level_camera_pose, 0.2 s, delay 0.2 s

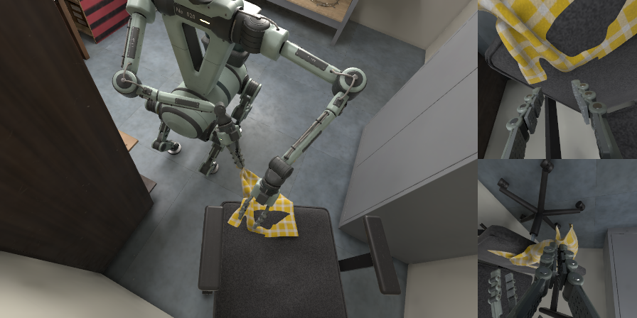R 129 878 491, 43 72 -55, 79 0 62, 2. L 157 841 243, -26 87 -43, 86 1 -51, 49. Camera 1373, 12 86 50, 99 -14 0
R532720373543572445579500562002 L539710311474587457586501449049

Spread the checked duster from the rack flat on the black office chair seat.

R532720373543572445579500562000 L528715312463584461572500431000
